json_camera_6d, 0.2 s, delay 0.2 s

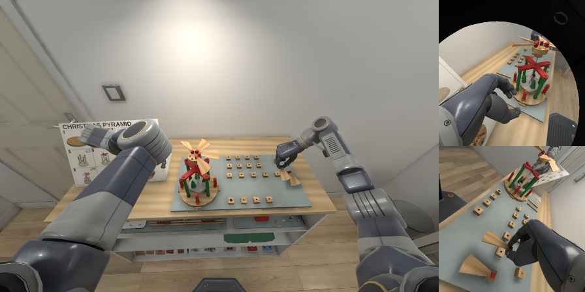R 291 95 686, 0 74 67, -100 3 -3, 0, tips 15 37 123, 16 56 124, 7 45 63, -10 43 56, -22 42 51. L -252 91 595, 44 87 21, -70 48 -53, 28, tips 15 -25 125, 24 -69 125, 7 -68 126, -10 -40 66, -22 -39 60. Base. Camera 619, 0 -74 -67
{"right": {"position": [0.291, 0.095, 0.686], "rotation": [0.038, 0.668, -0.743, -0.999, 0.026, -0.028], "gripper": 0.000, "thumb": [0.015, 0.037, 0.123], "index": [0.016, 0.056, 0.124], "middle": [0.007, 0.045, 0.063], "ring": [-0.010, 0.043, 0.056], "little": [-0.022, 0.042, 0.051]}, "left": {"position": [-0.252, 0.091, 0.595], "rotation": [0.561, -0.086, -0.824, -0.702, 0.479, -0.528], "gripper": 0.028, "thumb": [0.015, -0.025, 0.125], "index": [0.024, -0.069, 0.125], "middle": [0.007, -0.068, 0.126], "ring": [-0.010, -0.040, 0.066], "little": [-0.022, -0.039, 0.060]}, "base": [0.000, 0.000, 0.000]}

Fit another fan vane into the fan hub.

{"right": {"position": [0.271, 0.074, 0.663], "rotation": [0.030, 0.668, -0.744, -1.000, 0.020, -0.022], "gripper": 0.000, "thumb": [0.016, 0.049, 0.119], "index": [0.018, 0.045, 0.120], "middle": [0.007, 0.045, 0.063], "ring": [-0.010, 0.043, 0.055], "little": [-0.021, 0.042, 0.051]}, "left": {"position": [-0.252, 0.091, 0.595], "rotation": [0.561, -0.086, -0.824, -0.702, 0.479, -0.528], "gripper": 0.028, "thumb": [0.015, -0.025, 0.125], "index": [0.024, -0.069, 0.125], "middle": [0.007, -0.068, 0.126], "ring": [-0.010, -0.040, 0.066], "little": [-0.021, -0.039, 0.059]}, "base": [0.000, 0.000, 0.000]}
